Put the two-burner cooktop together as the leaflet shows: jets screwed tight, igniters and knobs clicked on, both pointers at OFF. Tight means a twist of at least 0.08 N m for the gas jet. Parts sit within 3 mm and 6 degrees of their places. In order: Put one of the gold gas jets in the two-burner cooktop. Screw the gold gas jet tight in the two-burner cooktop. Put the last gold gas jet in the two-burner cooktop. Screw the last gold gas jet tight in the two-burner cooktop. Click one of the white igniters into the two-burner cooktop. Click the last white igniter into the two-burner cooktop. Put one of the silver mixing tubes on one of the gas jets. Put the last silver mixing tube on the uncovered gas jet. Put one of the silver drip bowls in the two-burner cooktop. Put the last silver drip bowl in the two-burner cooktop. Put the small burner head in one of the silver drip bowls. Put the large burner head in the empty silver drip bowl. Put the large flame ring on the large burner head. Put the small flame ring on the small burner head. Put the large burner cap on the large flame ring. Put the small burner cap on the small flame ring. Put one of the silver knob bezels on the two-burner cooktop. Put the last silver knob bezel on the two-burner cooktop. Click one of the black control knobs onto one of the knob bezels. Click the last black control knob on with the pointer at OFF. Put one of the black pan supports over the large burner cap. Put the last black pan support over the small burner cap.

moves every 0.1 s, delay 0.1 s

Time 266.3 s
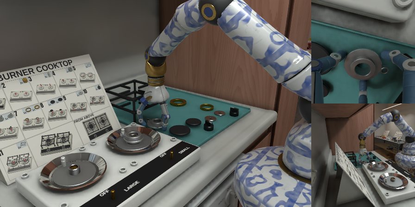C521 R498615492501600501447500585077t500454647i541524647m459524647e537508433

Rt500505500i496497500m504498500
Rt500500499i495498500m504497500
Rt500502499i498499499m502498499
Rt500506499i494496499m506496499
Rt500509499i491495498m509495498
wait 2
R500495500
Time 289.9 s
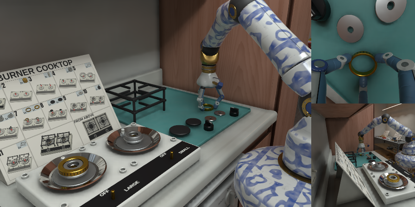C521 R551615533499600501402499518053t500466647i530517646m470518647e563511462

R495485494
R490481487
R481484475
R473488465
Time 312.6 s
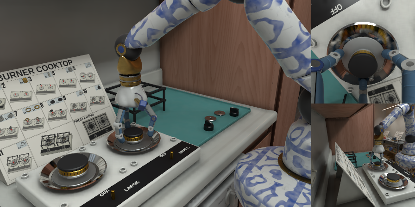C521 R480599442500600501401500511105t500438650i552530650m448530650e544495410

Rt500485497
hold
Rt500497499
hold
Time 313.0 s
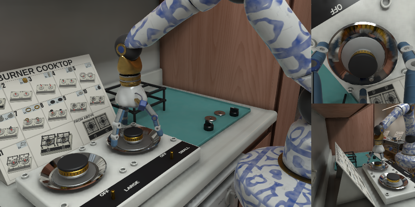C521 R480599442500600501401500511142t500418647i570541647m429541647e544495410

R500494500
R500483500
R507475506t500507500i496497500m505497500
R518474516t500512500i491494500m510495500
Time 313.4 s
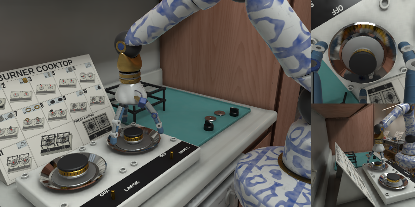C521 R480594442500600501401500511142t500418647i571541647m429541647e547493410

R528483525500501500500t500512500i490494500m509495500
R534499530500502500500t500509500i491495499m508495499
R537510532500503500500t500506500i491495499m508495499
R538512533500504500500t500505500i490495500m509495500
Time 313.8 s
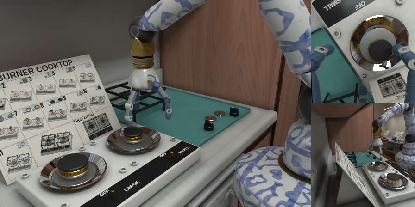C521 R493590454499600501401499513119t500433647i558533647m441534647e555488414

R538512534500504499500t500505500i489494500m510494500e507498510
R538512534500503499500t500506500i489494500m510494500e505499510
R536512533500504500500t500507500i490494500m510494500
R536513533500504500500t500508500i490494498m510494500
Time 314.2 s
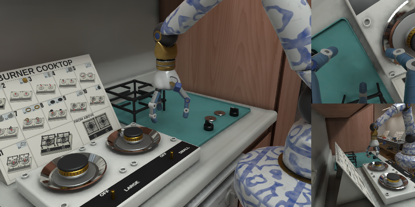C521 R509596469499600501402499519095t500440647i545526647m453527647e558488419

R536514533501504499500t500508500i490494494m510494496
R537513534501504499500t500509500i490494491m510494492
R538513534500504500500t500509500i495497494m506497494
R537514533500504500500t500510497i496498495m504498494
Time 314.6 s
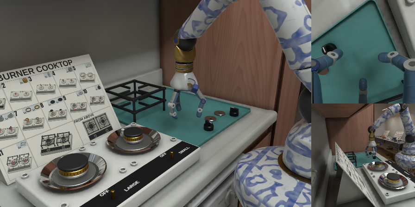C521 R525602483500600501403499525068t500450647i532519639m466519641e560489428

R536514532501504500500t500511492i498499497m503498495
R537514532501503499500t500510491i499500500m501500500
R536514531500503499500t500508499i492495496m509495496
R532516529500502500500t500499501i500500499m501500498
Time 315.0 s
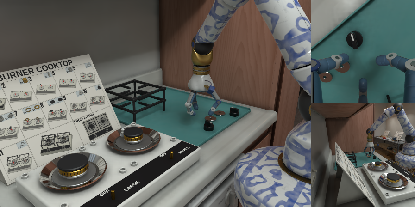C521 R541608498500600501405500530055t500464639i530518637m469518638e561493438

R523516521501501500500t500501497
R512516510t500505496i497498498m503498498e496509512
R504512503t500513494i487492494m513492494
Rt500500498i502501501m498501501
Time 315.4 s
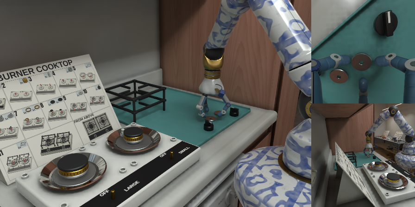C521 R550615505500600501405500531046t500468637i526515634m474515634e561497445

R500501500t500495499
hold
hold
hold
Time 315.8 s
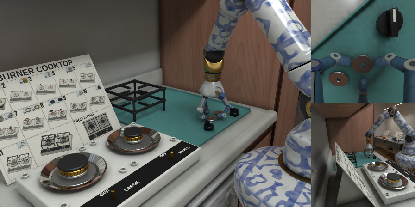C521 R549616505500600501405500531051t500466636i529517635m471517635e561497445

R501505501
R501510502t500504497i498499497m502499497
Rt500507497i496498497m504498497
R500502500m504498498
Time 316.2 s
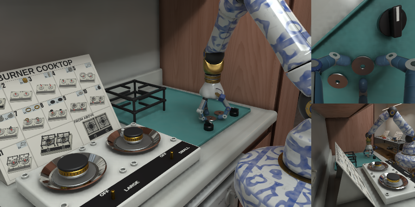C521 R550618506500600501405500531049t500468634i528516634m472516634e560498446

Rt500502499i496498499m504498499
Ri495497500m505497500
hold
Rt500501500i499500500m504497500
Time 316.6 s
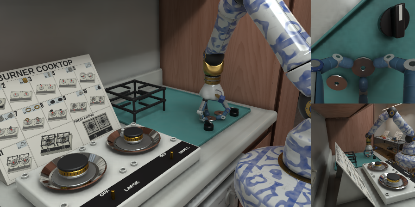C521 R550619506500600501405499531040t500471632i524514633m476514633e560498446

Rt500502500i499499499m501499499
Rt500504499i496498498m504498498
Rt500505498i495497497m505497497
Rt500505498i494496497
Rm506497497
Rt500506498
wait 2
R500496500i493495496m507496496
R500491500t500506497
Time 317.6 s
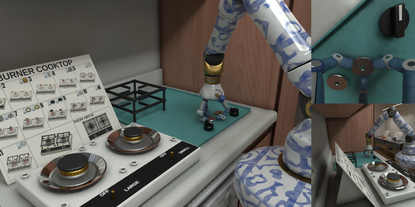C521 R550618506500600501405500531039t500472633i524514633m477514633e560498446

R499480499
R497472495
R490471482
R482476469500501500500t500507497i492494496m508495496
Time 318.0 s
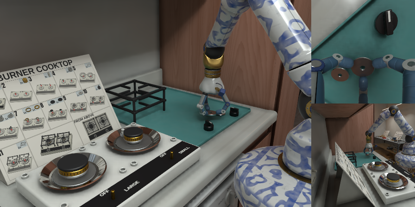C521 R549609504500600502405499531039t500472633i524514633m477514633e563493439

R475485459499502500500
R472493455499502500500
R472496454
R471496454499502500500
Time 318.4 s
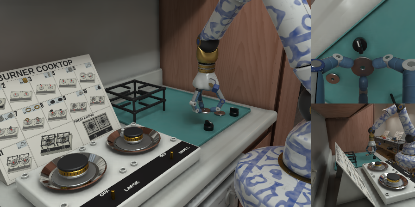C521 R538603486500600502406499533039t500472633i524514633m477514633e564486426

R471496455499503500500
R471497455
R472497454499502500500
R473497454499503500500e499497479
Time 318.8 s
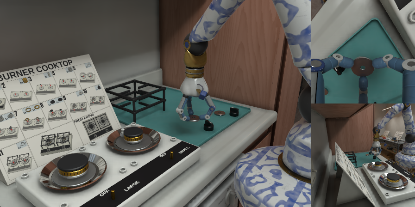C521 R525602466500600502407499536039t500472633i524514633m477513633e565484416

R472497455500503500500
R471497456500502500500
R472496457499502500500
R473496457499503500500
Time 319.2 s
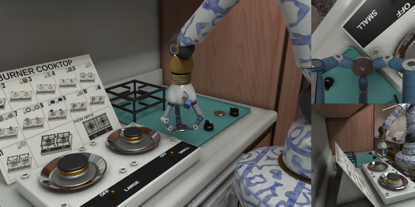C521 R513600446500600502408499540039t500472633i524514633m477513633e564483408

R472497456499503501500
R472497455499502501500
R473497455499502500500
R474497455500503500500
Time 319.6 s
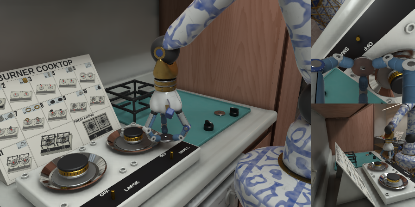C521 R501599427500600502410500544038t500472633i524514633m477513633e560484402

R474496455
R474496455499502501500
R474496455499502501500e488508481
R474497455499502500500
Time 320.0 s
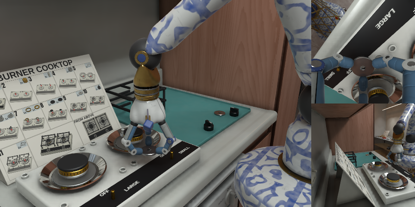C521 R490598407500600502412500547038t500472633i524514633m477513633e555487395

R473497455499502500500
R471497456500502501500
R474499459
R479503463
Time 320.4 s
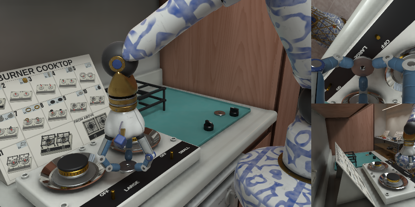C521 R478596388501600502413500550038t500472633i524514633m477513633e548493386

R487509477
R494513491
R498509499499501501500
R500503500
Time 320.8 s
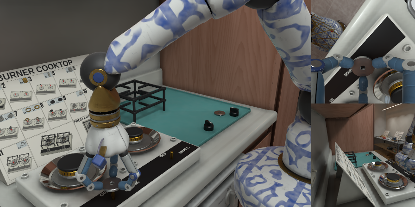C521 R473600379500600502413499550038t500472633i524513633m477513633e544497383

Rt500507496i492495496m507496496
hold
R500500501
R500504502
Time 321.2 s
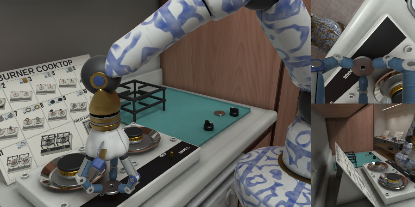C521 R473601379500600501414499551039t500472633i524514633m477514633e544497383

R501508502
R501511501
R501513500
R500514500
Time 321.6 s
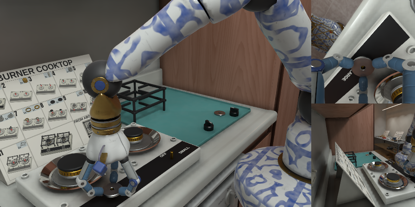C521 R473604379500600501414499551039t500472632i524514633m477514633e543498383

R500512500
R500507500
hold
hold
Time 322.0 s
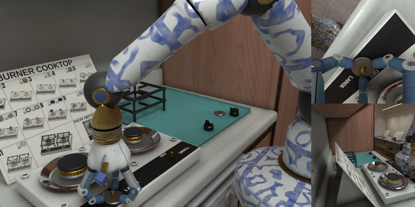C521 R473608379500600501414499551039t500472632i524514633m477514633e542499383

R500501500t500504498i496497498m504498498
R500500500t500501500i499500500m501500500
R500499501t500499500i501500500m499500500
R500497501t500498500i502501500m498501500
R499486501t500497500i503502500m497502500
R501475502t500498500i502501500
R510472515t500495503i505503503m495503503
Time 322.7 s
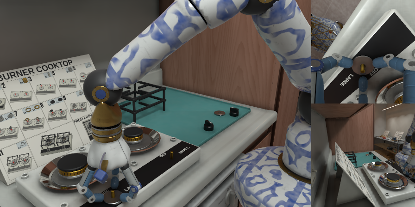C521 R473604380500600501414499551043t500469633i526515633m475515633e544497384

R519474530500502500500t500496503
R525486540500504499500i503502502
R528500545500505499500
R529506547500506499500
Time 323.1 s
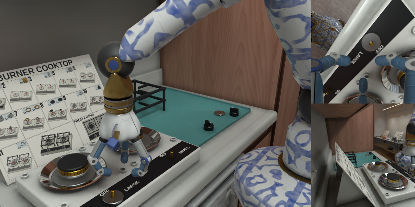C521 R482596393500600501416499554052t500465636i530517636m471517636e553489391

R531505547500507499500e515490513
R532504547501507499500
R531504546501508500500
R529505546500508500500
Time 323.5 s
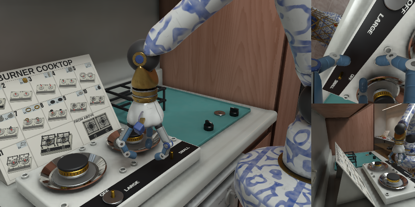C521 R495599413500600501422499562053t500465636i530517636m471517636e559485398

R529506546500508499500
R529506546501509499500
R529506545501509499500
R529505547501509499500
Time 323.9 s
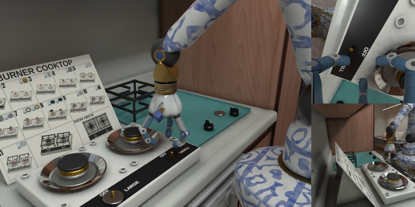C521 R508601434500600501431499572053t500465636i530517636m471517636e563484405

R528504548501509500500
R527504547500509500500
R528504547500510500500
R529505546501510499500
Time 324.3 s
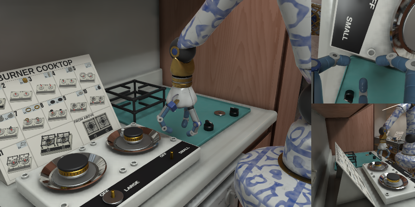C521 R520603454500600500441500581053t500465636i530517636m471517636e563484412

R531506547501509499500
R531506547501509500500e493507520
R531505547501509500500
R531504546501508500500
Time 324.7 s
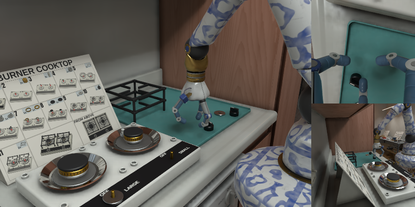C521 R533606475500600500453500588053t500465636i530517636m471517636e560487422

R531505546501508500500
R530505546501508500500
R530506547500507499500
R531506547500506499500
